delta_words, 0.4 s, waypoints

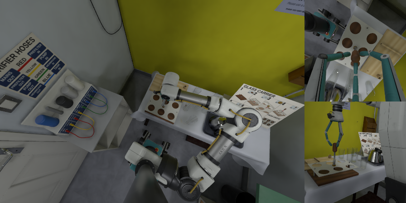R 98 788 310, 0 100 0, 41 0 91, 35, tips 0 -24 198, 22 11 199, -19 13 199. Base. Camera 994, 0 93 36, 100 0 0

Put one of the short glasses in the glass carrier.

R up 35 near 1 ccw 8 open 52t500473501i522514501m475512500 B500500500
